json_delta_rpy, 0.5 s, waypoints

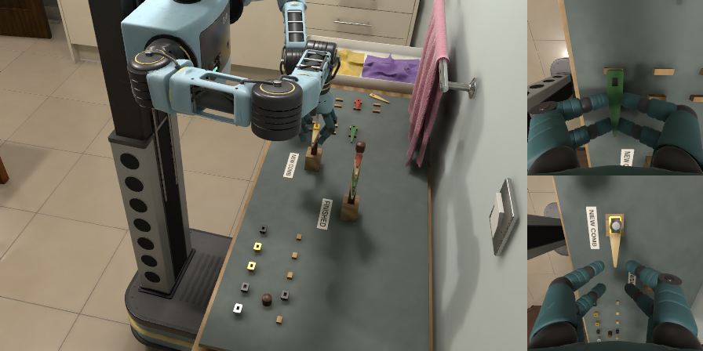R 366 7 175, 1 0 -100, 100 6 1, 27, tips 19 -22 131, 19 21 131, -19 21 131, -19 -21 131. L 266 230 26, 0 0 -100, 100 6 0, 9, tips 19 12 108, 19 -13 108, -19 -9 108, -19 9 108. Base. Camera 527 -1064 976, -20 73 -66, 96 27 2

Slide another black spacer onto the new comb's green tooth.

{"right": {"position": {"x": 10.8, "y": -122.3, "z": -12.0}, "rotation": {"roll": -0.3, "pitch": 0.2, "yaw": 0.0}, "index": {"index_x": 0.0, "index_y": 0.0, "index_z": -0.1}, "middle": {"middle_x": 0.0, "middle_y": -0.3, "middle_z": 0.1}, "ring": {"ring_x": 0.0, "ring_y": 0.3, "ring_z": 0.1}}, "left": {"position": {"x": 68.0, "y": -15.8, "z": 103.6}, "rotation": {"roll": 0.0, "pitch": 0.1, "yaw": -0.5}, "grip": 0.00, "thumb": {"thumb_x": 0.0, "thumb_y": -6.0, "thumb_z": -4.0}, "index": {"index_x": 0.0, "index_y": 9.0, "index_z": -5.6}, "middle": {"middle_x": 0.0, "middle_y": 7.9, "middle_z": -5.1}, "ring": {"ring_x": 0.0, "ring_y": -7.0, "ring_z": -5.0}}, "base": {"forward": -0.2, "left": -0.1, "turn_left": 0.0}}
